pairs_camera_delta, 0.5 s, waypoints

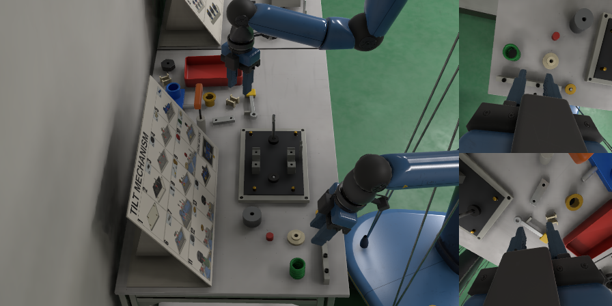R 28 -183 1774, -1 73 68, -78 -43 45, 40. L 199 176 1464, -39 61 69, 4 -74 67, 35. Base. Camera 1286, -4 -67 -74

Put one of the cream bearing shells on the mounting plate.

R: position x=-20 y=+10 z=+63 rotation rx=+4.5 ry=-2.1 rz=-6.0 | L: position x=+1 y=+0 z=+0 | base forward=+0 left=+0 turn_left=+0.0
